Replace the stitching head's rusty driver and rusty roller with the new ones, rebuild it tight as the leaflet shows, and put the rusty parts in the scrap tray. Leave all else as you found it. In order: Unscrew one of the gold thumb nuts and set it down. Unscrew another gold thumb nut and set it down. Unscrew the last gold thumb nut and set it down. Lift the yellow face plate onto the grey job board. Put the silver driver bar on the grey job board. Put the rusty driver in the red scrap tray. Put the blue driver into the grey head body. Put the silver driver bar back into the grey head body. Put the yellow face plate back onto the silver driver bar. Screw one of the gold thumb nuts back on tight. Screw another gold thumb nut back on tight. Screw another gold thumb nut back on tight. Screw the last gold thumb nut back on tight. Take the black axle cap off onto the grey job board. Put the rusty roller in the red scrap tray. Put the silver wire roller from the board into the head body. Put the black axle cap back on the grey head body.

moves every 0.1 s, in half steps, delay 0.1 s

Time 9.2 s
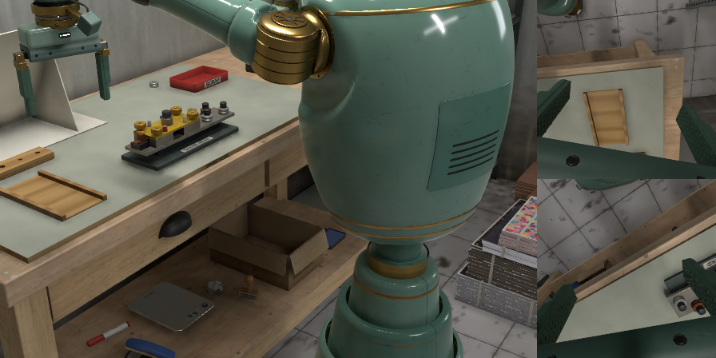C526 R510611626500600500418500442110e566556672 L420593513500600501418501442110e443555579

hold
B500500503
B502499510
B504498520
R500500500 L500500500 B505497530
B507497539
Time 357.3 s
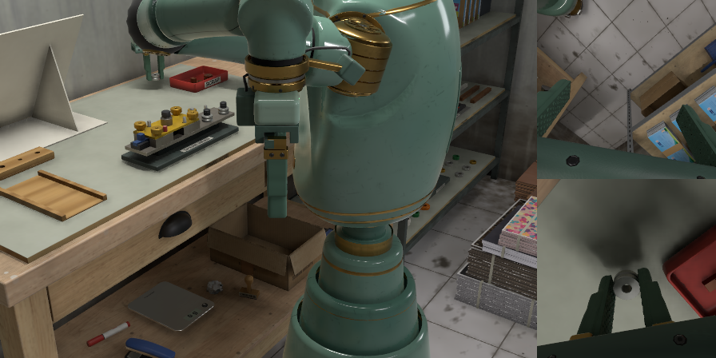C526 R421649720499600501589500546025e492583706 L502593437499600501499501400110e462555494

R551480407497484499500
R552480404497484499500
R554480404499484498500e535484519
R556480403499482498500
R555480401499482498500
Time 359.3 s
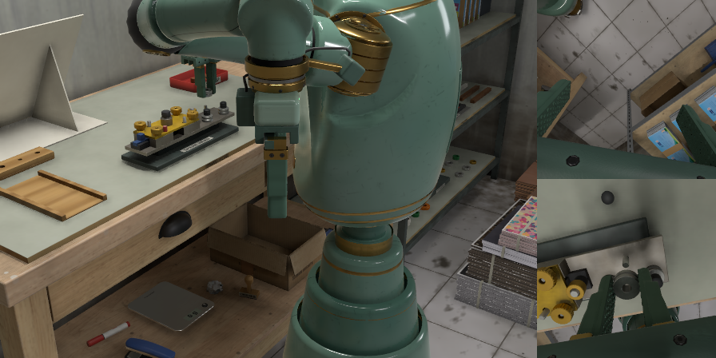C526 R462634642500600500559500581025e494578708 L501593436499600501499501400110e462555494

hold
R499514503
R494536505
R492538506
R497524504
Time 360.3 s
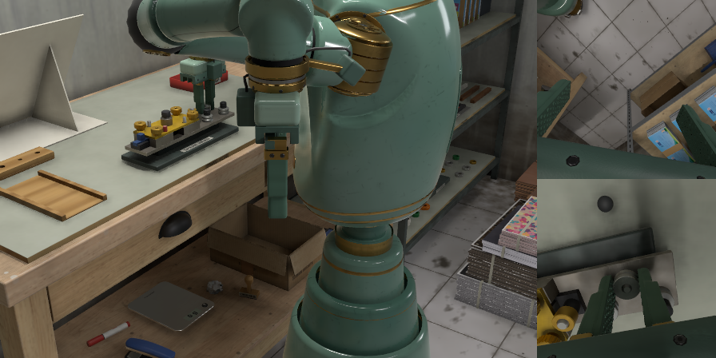C526 R461646643500600500558500581025e494583707 L501593437499600501499501400110e462555494

hold
hold
R500504500500500500515
R500504500500500500512
hold
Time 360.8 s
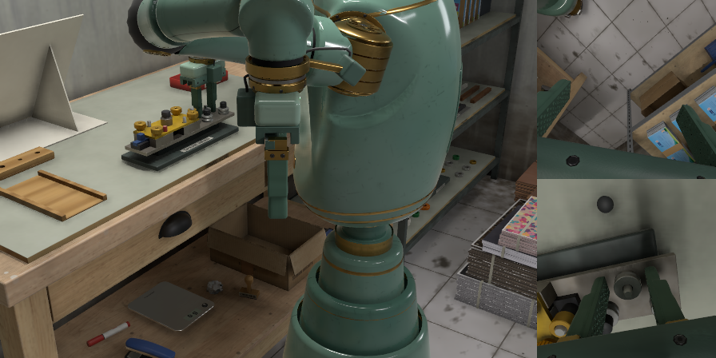C526 R461646643500600500558500581038e494583707 L501593436499600501499501400110e462555494

R503480501
R503442501
R490426507
R471438518500500500490
R456478528
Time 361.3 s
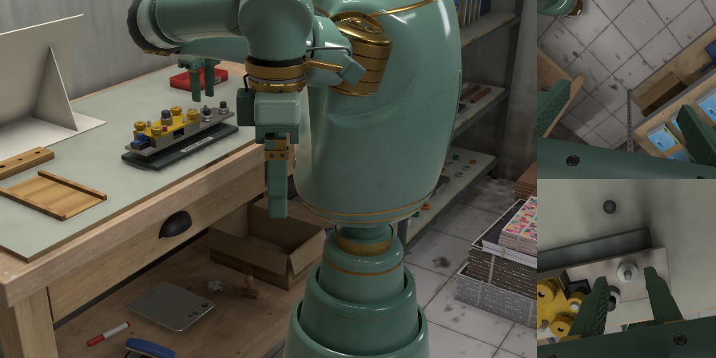C526 R458634645500600500558500581027e494578708 L502593436499600501499501400110e462555494

R448528531
R452562529
R457574525
R471558518
R485534510
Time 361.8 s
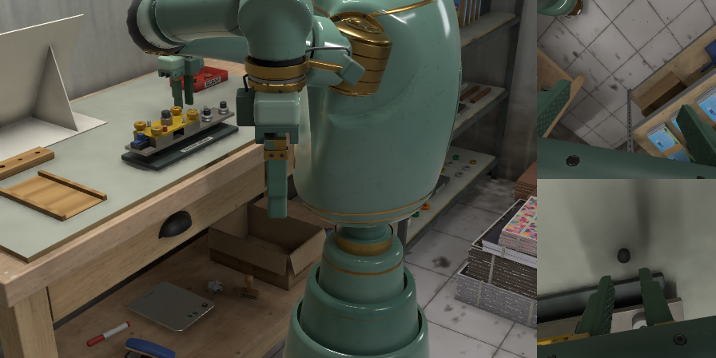C526 R446647652501600500558499581027e493583707 L501593437499600501499501400110e462555494

R495514503
R498502501
hold
hold
R502504499
R500526500
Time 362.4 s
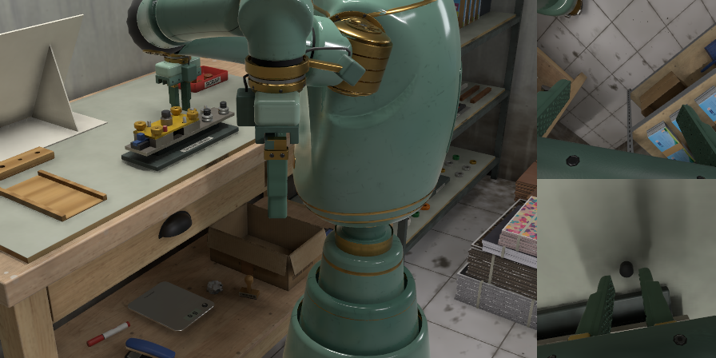C526 R445649653500600500558500581027e493584707 L501593437499600501499501400110e462555494

R501544502
R501536502
R500514500
hold
hold
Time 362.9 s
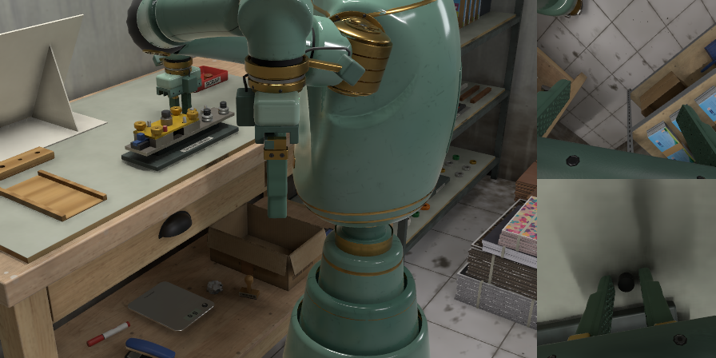C526 R445656653500600500558500581027e492587706 L501593437499600501499501400110e462555494

R500500500500500500480
hold
hold
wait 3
R505468497500498500500e503480505
R511434495500496500500e503466507
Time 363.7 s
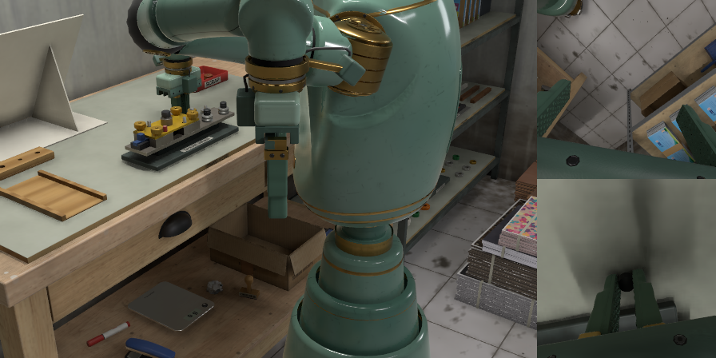C526 R445656653500600500558500581015e492585706 L501593437499600501499501400110e462555494

R526414485500488500500e510460511
R543412475499478498500
R562428464499474498500
R573450458501474497500
R554474470502482499500
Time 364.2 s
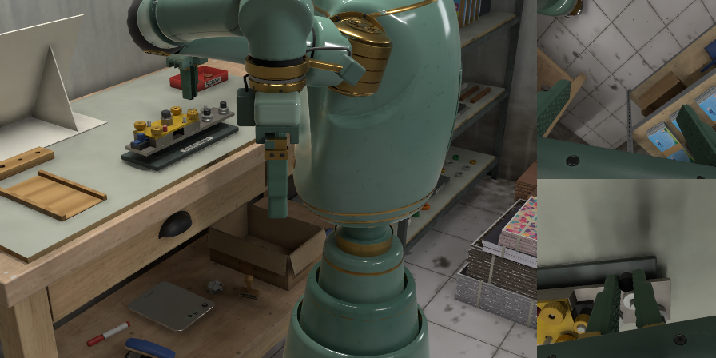C526 R456635647499600500544500590015e494577708 L501593437499600501499501400110e462555494

R526492485499490498500
R508500494
R504502498
R502500499
hold
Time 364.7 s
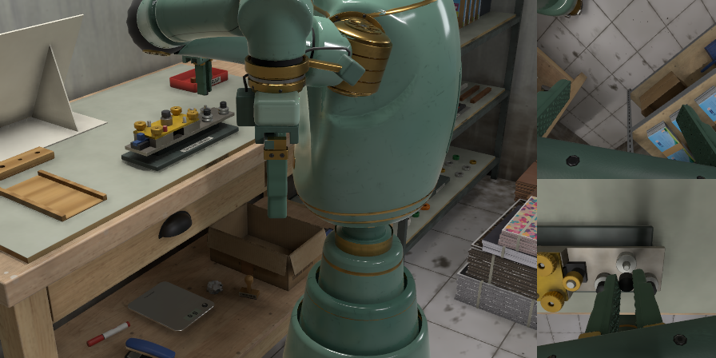C526 R461633643500600500538500592015e494577708 L501593437499600501499501400110e462555494

R500502500
R500522500
R500540500
R500534500
R498520501
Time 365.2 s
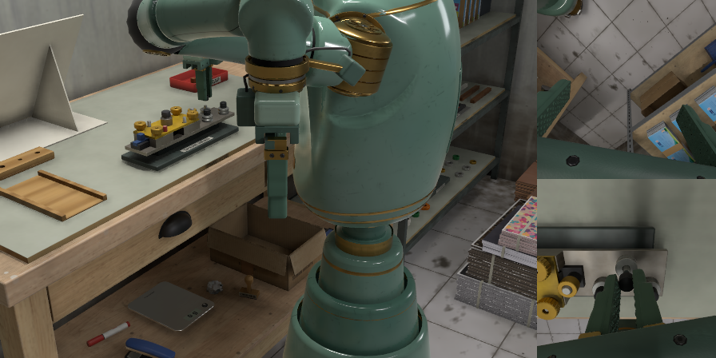C526 R461639643501600500538500592015e494579708 L501593437499600501499501400110e462555494

R500520500
R500524500
R500516500501500502500
R500514500
hold
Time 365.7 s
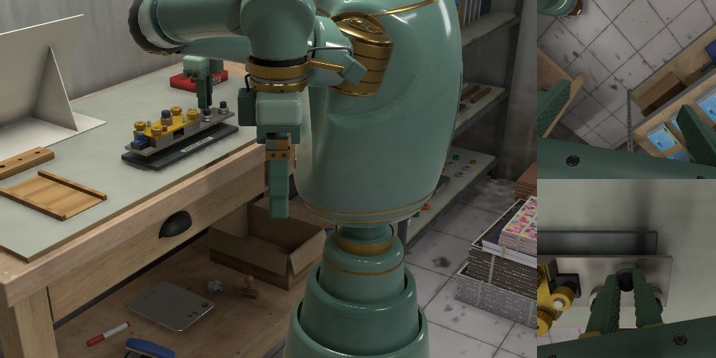C526 R461642643499600500538500592015e494580708 L502593436499600501499501400110e462555494

hold
R500504500
R500496500
hold
R500494500
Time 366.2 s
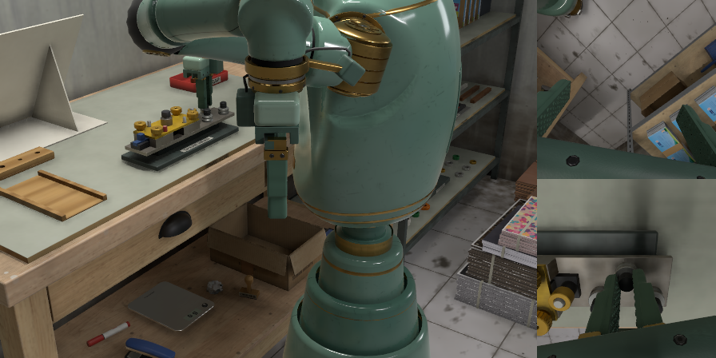C526 R461642643500600500538500592015e494580708 L501593437499600501499501400110e462555494

hold
hold
R500494500500500500514
R500494500500500500512
hold
hold
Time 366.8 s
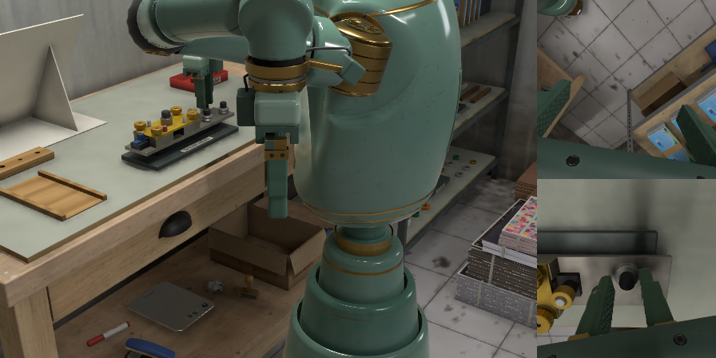C526 R461641643500600500538500592027e494580708 L501593436499600501499501400110e462555494

R502494499
R504462498
R509426496
R522414485
R537420476500500500540
R547424469499500498540
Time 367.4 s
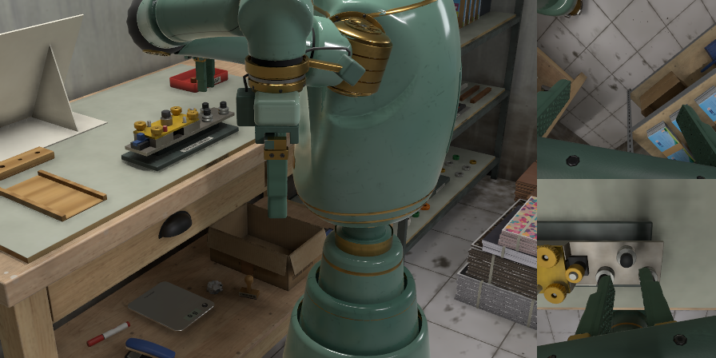C526 R464626641499600500538500592030e493573707 L501593437499600501499501400110e462555494

R547430469499500498525
R530458479
R512486492
hold
hold
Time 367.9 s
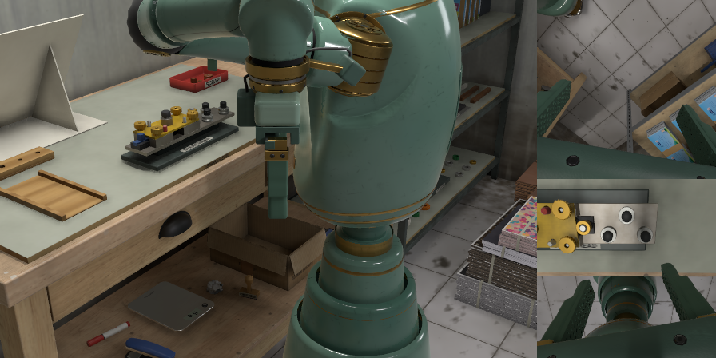C526 R471614636500600500538500592070e491569705 L501593436499600501499501400110e462555494

R477494511
R453488522
R443488529
R447490528
R465492519
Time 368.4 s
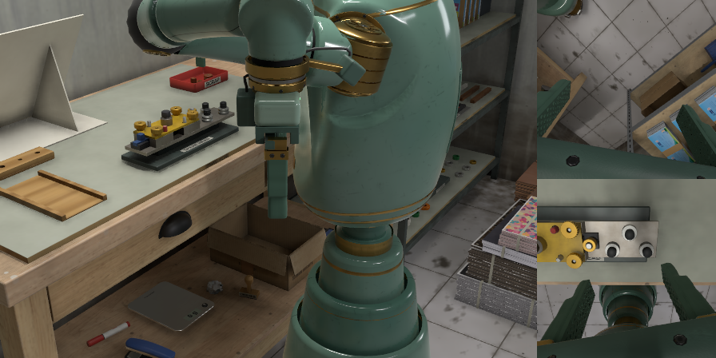C526 R461613641500600499538500592070e492568706 L501593437499600501499501400110e462555494

R480494509
hold
hold
hold
hold
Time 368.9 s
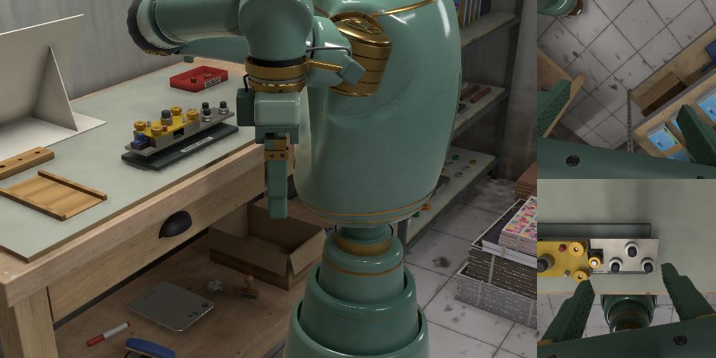C526 R457612643500600500538500592070e492568706 L501593437499600501499501400110e462555494

hold
hold
R503500501
hold
hold
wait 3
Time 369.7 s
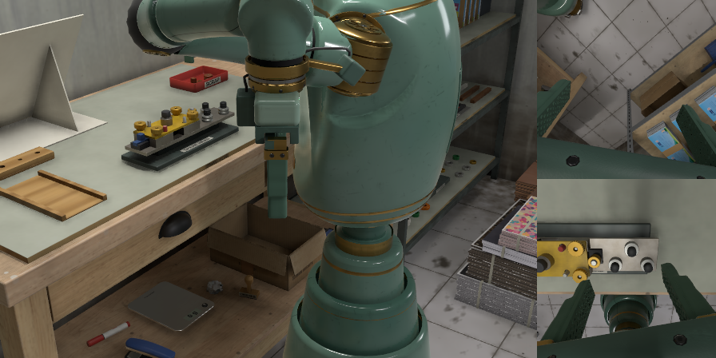C526 R458612643500600500538500592070e492568706 L501593437499600501499501400110e462555494

hold
hold
hold
hold
hold
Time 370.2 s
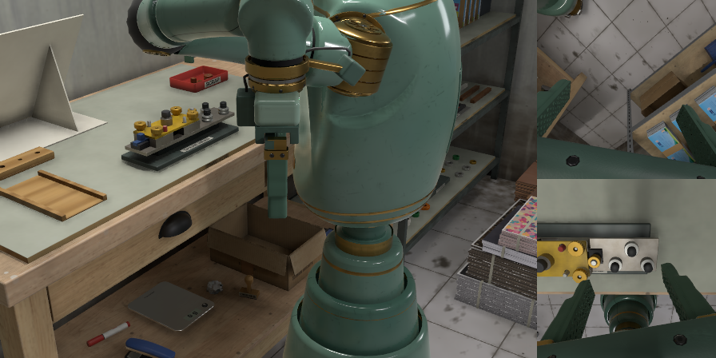C526 R458612643500600500538500592070e492568706 L501593437499600501499501400110e462555494

done
